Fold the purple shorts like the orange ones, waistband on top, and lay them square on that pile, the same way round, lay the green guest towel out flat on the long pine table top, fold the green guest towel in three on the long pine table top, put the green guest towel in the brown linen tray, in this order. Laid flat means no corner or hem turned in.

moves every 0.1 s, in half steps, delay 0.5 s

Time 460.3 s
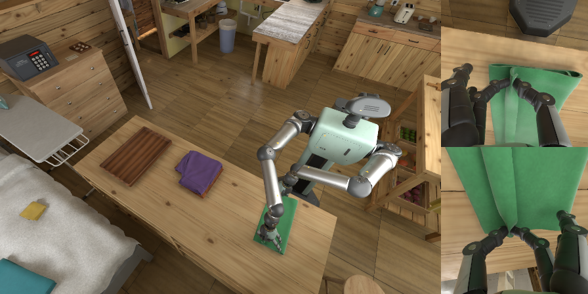C553 R574818320505598480590487457001t500481644i523578645m500499645r477586642e567724405 L606818390497600502589504455001t500505645i523423645m500486646r477423645e664713353

R504502500507502512500 L504504500501500502500
R503502501505502509500
hold
hold
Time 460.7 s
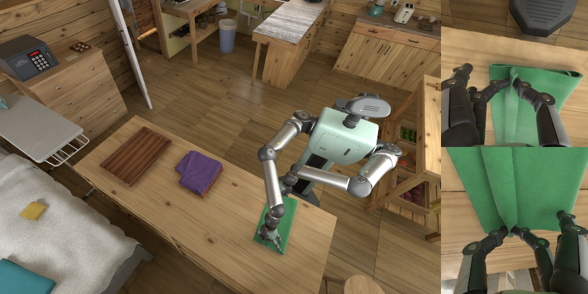C553 R574819320503598482589489457000t500481644i523578645m500499644r477586642e568724404 L606819390497600502589504455001t500505645i523423645m500486646r477423645e664713354

R502498503
hold
hold
Rt500518493i500503499m500477485r500502498 Lt500483490i500497499m500529486r500497499
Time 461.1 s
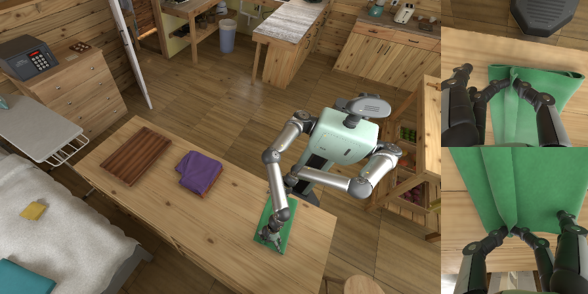C553 R574820319496599486589498455000t500481644i523578645m500499644r477586642e573723400 L606820390496600503589505455001t500505645i523423645m500486646r477423645e664714353

Rt500512497i500513493m500493495r500507495 Lt500495496i500488494m500517494r500488494
Rt500505500i500516491m500511501r500511492 Lt500508500i500479487m500503500r500479487
Rt500503501i500519487m500516502r500512491 Lt500511500m500499501
Ri500514489m500516502r500511491 Lt500511500i500487491r500487491
Ri500508494 Lt500509500i500492494m500497501r500492494
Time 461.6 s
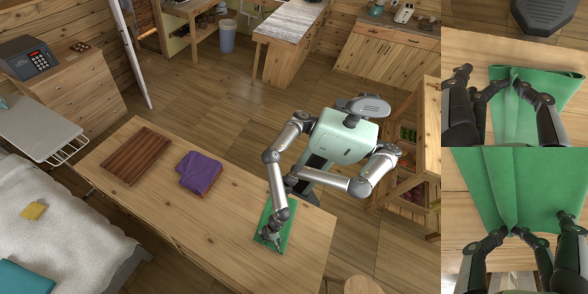C553 R574820320496599486589498455000t500481644i523578645m500499644r477586642e573723400 L606820390496600503589505455001t500505645i523423645m500486646r477423645e664714353

Ri500505496m500504501 Lt500504500i500495496r500495496
Rm500499500 Lt500501500m500499500
Lt500499500
hold
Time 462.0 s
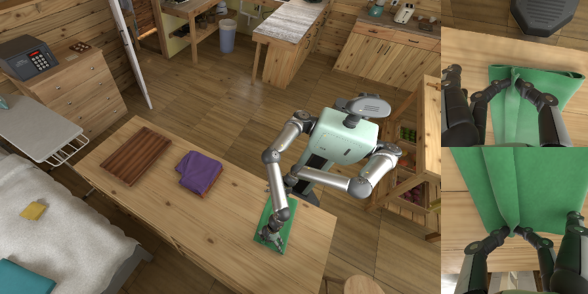C553 R574820320496599486589498455006t500484644i523593637m500507645r477595635e573723400 L606820390496600503589505455005t500510645i523406636m500487646r477406636e664714353

hold
R499498503t500498500m500502500 L499498503t500502500m500498500
R497498504t500494500m500505500 L497498504t500506500m500494500
R492498507t500489500m500509500 L494498506t500509500m500491500
R490498508t500487500m500508500 L492498507t500508500m500492500
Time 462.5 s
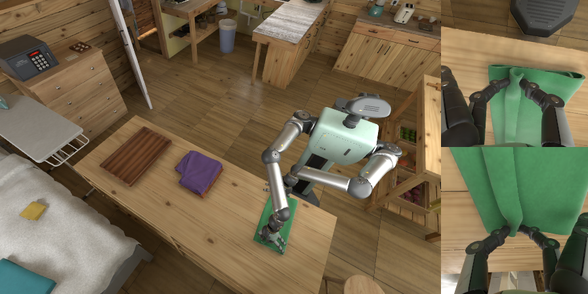C553 R574820320496599486589498455014t500484645i523603629m500515647r477602629e573723400 L606820390496600503589505455015t500517645i523398629m500485647r477399630e664714353

R489498509t500492500m500506500 L490498508
R489498509t500497500 L490498508
R488498507t500501500 L491500505
R489498509 L491500505
R489498509 L492498507
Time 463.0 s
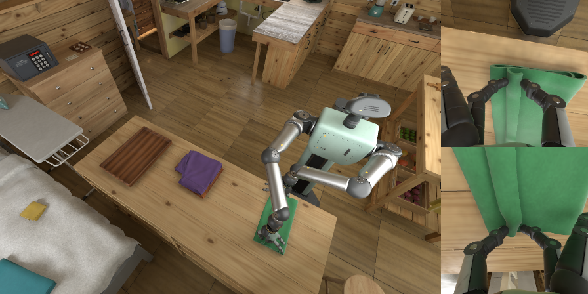C553 R572820320496599486589498455022t500479645i523603629m500519647r477602629e572723401 L605819391496600503589505455023t500521645i523398629m500480647r477399630e663714354

R489496509e498494501 L493498508
R490496508 L495498507
R494498506 L496498505
hold
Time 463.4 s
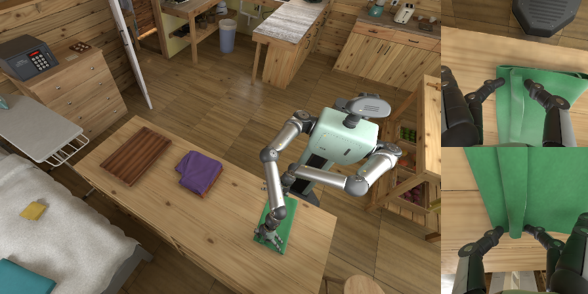C553 R569820322496599486589498455035t500472645i523603629m500525647r477602629e570723402 L602820392496600502589505455033t500526645i523398629m500475647r477399630e662715356

hold
hold
R504496503
hold
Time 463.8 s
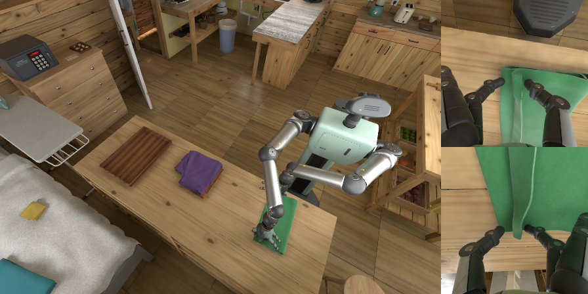C553 R566819323496599486589498455034t500473645i523603629m500525647r477602629e569722403 L600820394496600503589505455033t500526645i523398629m500475647r477399630e660715358

hold
R496492505t500499500m500501500 L497494504502500503500t500502500m500498500
R489484509t500495500m500505500 L494488506503500505500t500505500m500495500
R483476514499500498500t500492500m500508500 L494480506503500505500t500509500m500492500
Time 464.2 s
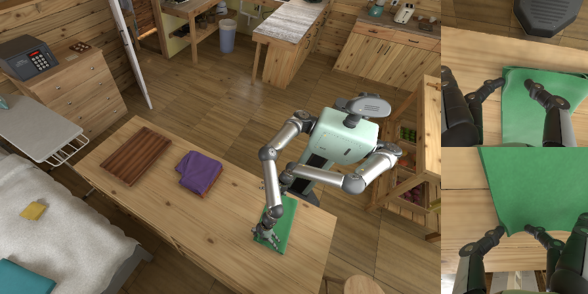C553 R566820323496599486589498455034t500473645i523603629m500525647r477602629e569722404 L600820394496600503589505455033t500526645i523398629m500475647r477399630e660715358

R479470521499500494500t500490500m500510500 L497472504503500505500t500510500m500491500
R480466525498498492500 L503468501
R483466528498498492500 L504468500502500503500
R484466529499500494500 L504466500t500502500
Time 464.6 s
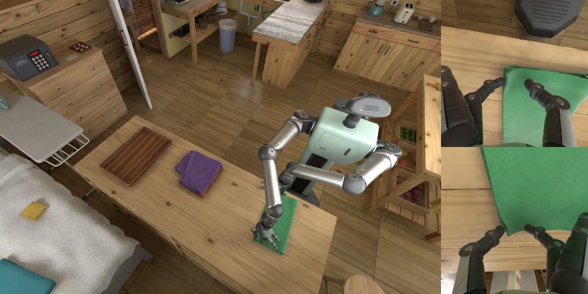C553 R565819324496599486589498455035t500473645i523603629m500525647r477602629e568722404 L599819394495600503589506455035t500527645i523398629m500475647r477399630e660715358

R488466527499500494500 L508468498501500502500
R490466528499500494500 L508468498501502502500
R494466531499498494500 L509468495502500503500
R497466531498498492500 L509468495
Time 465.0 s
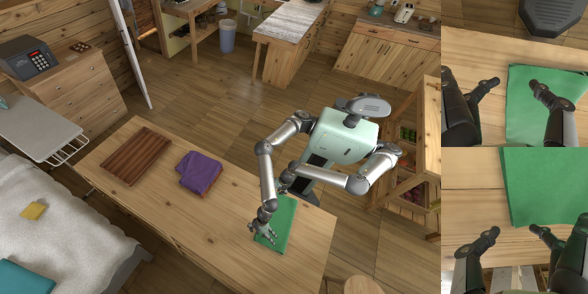C553 R561813328500599485590493456053t500464645i523603629m500535647r477602629e563719409 L598813395492600505589510456052t500536645i523398629m500466647r477399630e662712356

R500468532498500492500 L509470495501500502500e514478492
R503474526 L509476495
R503480519501500497500 L507482496
R503488510 L506490499
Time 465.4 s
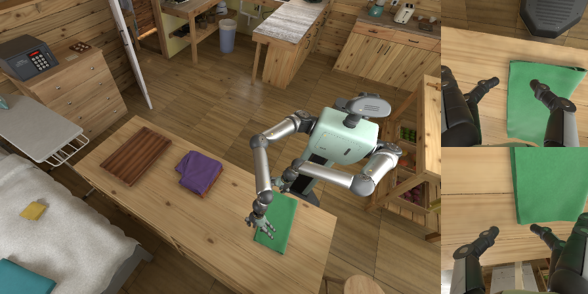C553 R558806334505598483589488456055t500463645i523603629m500536647r477602629e557715417 L599807394490599506589512455054t500537645i523398629m500465647r477399630e665709353

L503496498501500502500
L503498501
L503498501
hold
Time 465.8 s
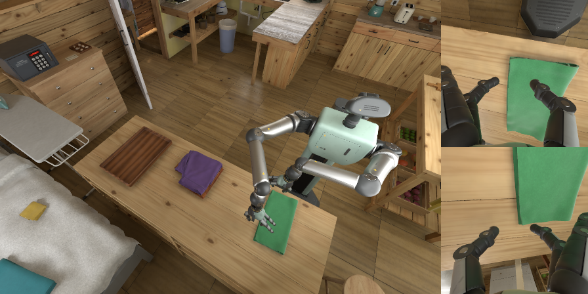C553 R557800340509598482589484457055t500463645i523603629m500536647r477602629e553713425 L600801393489599507589513456054t500537645i523398629m500465647r477399630e668704351

hold
hold
hold
hold
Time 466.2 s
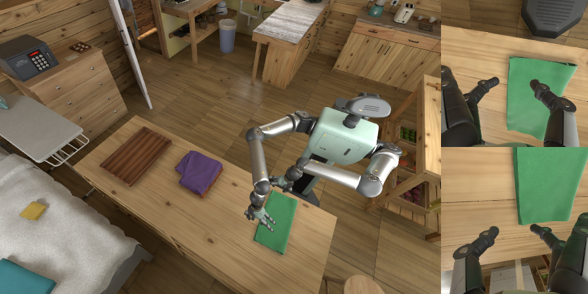C553 R557799341510598482589484457055t500463645i523603629m500536647r477602629e552712426 L600800393488599507588514456054t500537645i523398629m500465647r477399630e669704351

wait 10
R497496515498500497500 L508504493499500498500
R491492533498502492500 L515512485
R484490550498504488500e477498549 L522520478498500497500
R481488561498504485500 L528528473495502496500
R482490567499504482500 L532530471494502494500
R486494570499506482500 L528530473496502493500
R491496571499506482500 L526530477496500493500
R494496572498506480500 L522530481497500495500
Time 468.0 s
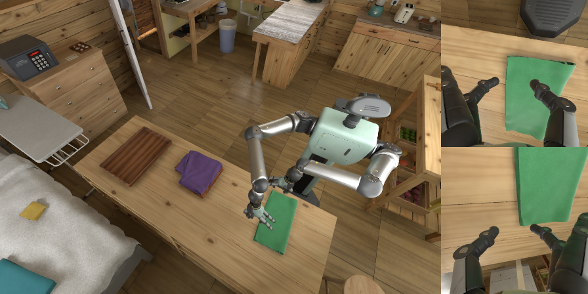C553 R556799344512598481588481456055t500463645i523603629m500536647r477602629e550713430 L602802391489599507589513456054t500537645i523398629m500465647r477399630e669705350

R500498573498506480500 L517530486497502495500
R504500573497506481500 L513532490497502495500
R509504573493504483500 L510532494
R514506570491504484500 L508528498e495512503
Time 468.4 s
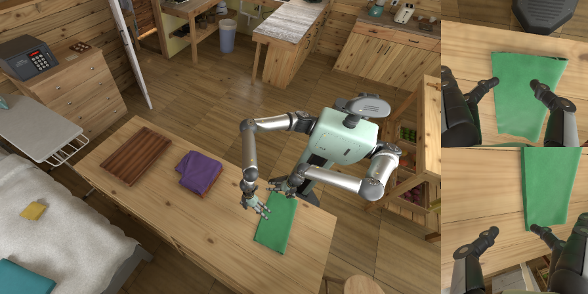C553 R552797357523595479583470454055t500463645i523603629m500536647r477602629e545713445 L607808385493600504589508454054t500537645i523398629m500465647r477399630e671707347

R520512569492504486500 L508526498
R523514567492504486500 L506524499
R519510551491504489500 L504520500
R516508537495504491500 L503514501
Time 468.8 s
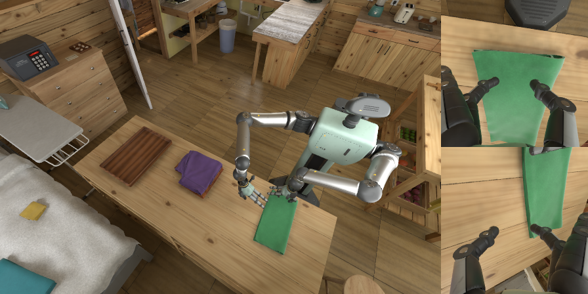C553 R552797373535590476576457451055t500463645i523603629m500536647r477602629e541718463 L611815381498600502588503453054t500537645i523398629m500465647r477399630e670711347

R511504519 L503506501
L503504501m500499500
hold
hold
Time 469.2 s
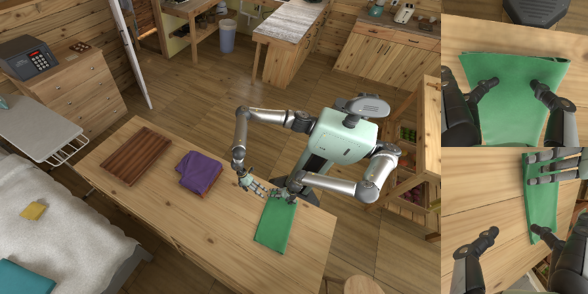C553 R556799388544584469569446452055t500463645i523603629m500536647r477602629e542723482 L612821381498600502588503453054t500537645i523398629m500465647r477399630e670714347

hold
R505500504499500498500 L505502504t500501500
R508502510 L507502508m500498500
R510504517497502499500 L510500513
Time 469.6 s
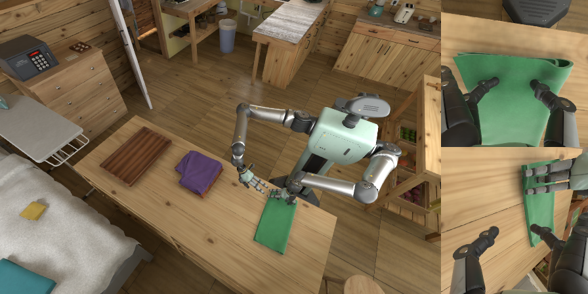C553 R558801393546582466566443452055t500463645i523603629m500536647r477602629e544724489 L612823381498600501588503453054t500537645i523398629m500465647r477399630e669715347

R512504521496502497500 L511500517
R514504522497502495500 L512500518
R514506522497502495500 L512502518
R514508522496502497500 L511502519m500498501
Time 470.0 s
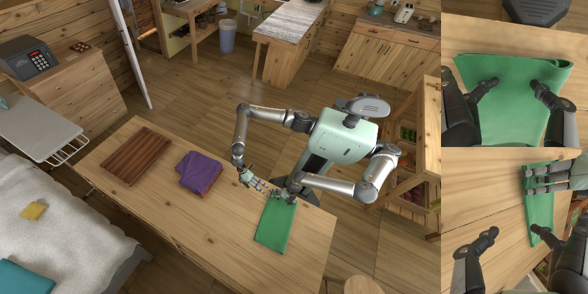C553 R558801393547582466566442452055t500463645i523603629m500536647r477602629e544724489 L612823381498600501588503453054t500537645i523398629m500465646r477399630e669715347

R513506520496502497500 L511500519
R511504517498502497500 L510500517t500502501
R510502513 L510502513
L507502508
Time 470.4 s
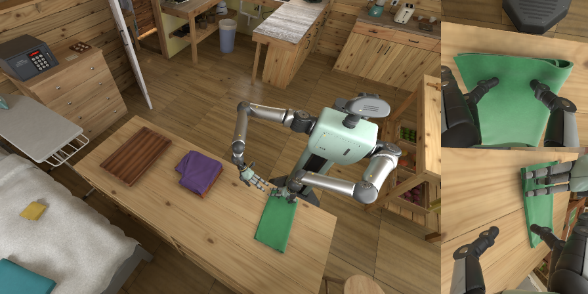C553 R560802397548580464564439452055t500463645i523603629m500536647r477602629e545726494 L613823383498600501588503453054t500537645i523398629m500465646r477399630e669715347

hold
hold
R506502506499502498500 L507502508
R510504513 L510502513
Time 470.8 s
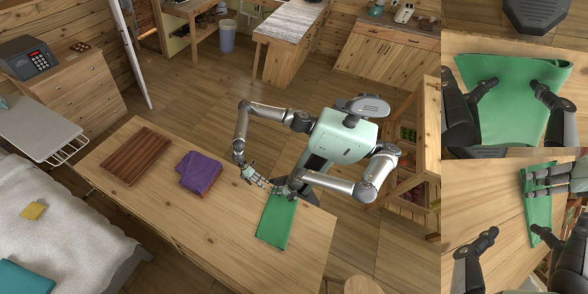C553 R562804401550578461562437452055t500463645i523603629m500536647r477602629e547727499 L615823386498600501588503453054t500537645i523398629m500465647r477399630e669715347

R513506523496502497500 L512502518
R516508528495502496500 L515500524
R519510531495502496500 L516500525m500497500
R521510530495502496500 L515500524t500503500
R519512531496504493500 L514500524
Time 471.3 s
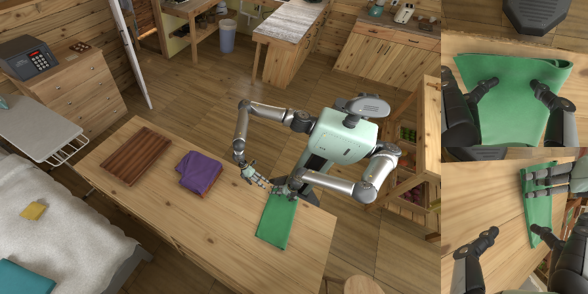C553 R563804402550577461561437452055t500463645i523603629m500536647r477602629e548727501 L615823387498600501588503453054t500537645i523398629m500465647r477399630e669716348

R518510529496504493500 L514502524m500498500
R517510527495502496500 L514502524e490500510
R517508527495502496500e515504524 L515502524t500501500m500499500
R514508524 L513502520
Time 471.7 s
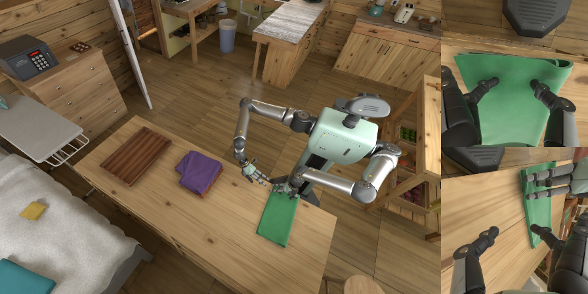C553 R566806407551575458558434453055t500463645i523603629m500536647r477602629e550727507 L617823391498600501588503453054t500537645i523398629m500465647r477399630e668716348

R511506517496502497500 L510504515
hold
R504498503500500500500 L506502503
hold
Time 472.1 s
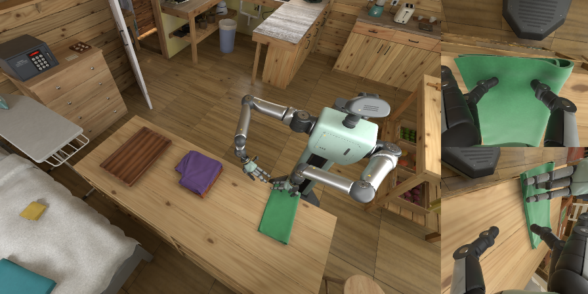C553 R569809413553571455554430454055t500463645i523603629m500536647r477602629e554727513 L620823395498600501588502453057t500538645i523398629m500464646r477399630e667716349

R503498501 Lt500501500m500499501
hold
R503492501 L504496503t500501500m500500501
R503480501e498482497 L504482503e497484504
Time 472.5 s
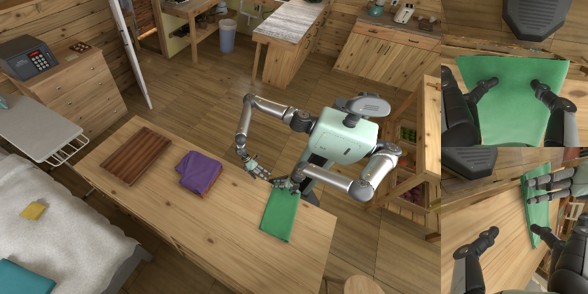C553 R572811417554569452552428455055t500463645i523603629m500536647r477602629e557728517 L621823398498600501588503453056t500538645i523398629m500464646r477399630e667716350

R503462501e498462497 L504466503e497466502
R503450501e498452497 L504452503t500500501e498454501
R503446501e499452498 L504446503t500499500m500501499e498452501
R503444501e500452500 L503444501e498450501
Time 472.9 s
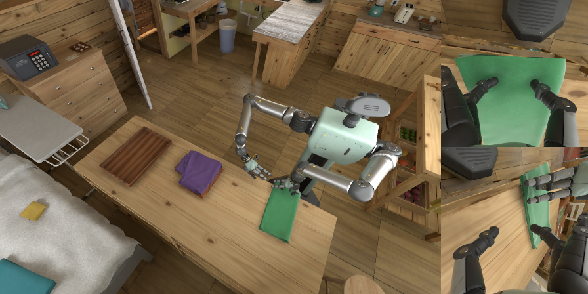C553 R571811417554569453553428455055t500463645i523603629m500536647r477602629e557728517 L621823398498600501588503453056t500537645i523398629m500464647r477399630e667716349

R503452501e498454497 L502452499e498454501
R503464501e496454493 L502464499e497462502
R503482501 L503482501
R503496501
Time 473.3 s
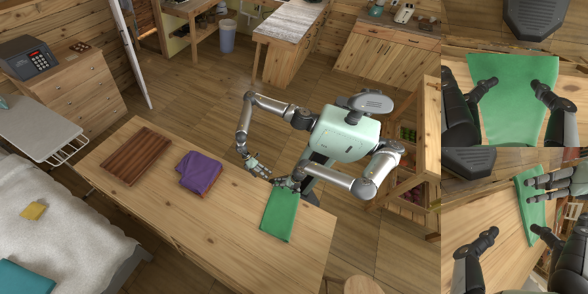C553 R571804417554569453553428455055t500463645i523603629m500536647r477602629e557722517 L621817398498600501588503453057t500538645i523398629m500464647r477399630e667710349

hold
hold
L503498501
Lt500501500m500499500
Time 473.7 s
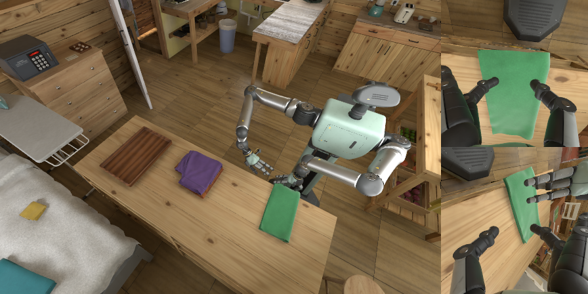C553 R571793417554569453553428455055t500463645i523603629m500536647r477602629e557712517 L621807398498600501588503453055t500537645i523398629m500465646r477399630e667700349

R508500507499500498500t500496500m500504500 L512500498501498506500t500505500m500495500
R514506513498502497500t500492500m500508500 L525500495504496511500t500508500m500492500
R524512519495502496500t500492500 L541502491508496518500t500508500
R532518521493502495500 L552502487509494525500m500495500
R534522524493504492500 L556500485511492528500
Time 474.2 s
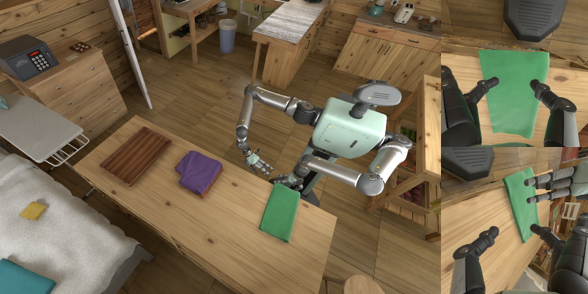C553 R571793417554569453553428455055t500463645i523603629m500536647r477602629e557711517 L621806398498600502588503453055t500537645i523398629m500465646r477399630e667699349

R532522525493504492500 L554500486514492529500e604522436
R532524521493504492500e509500511 L551504488514494529500
R529528516493504492500 L547504490512492530500
R530530513493504492500 L544506492512492530500
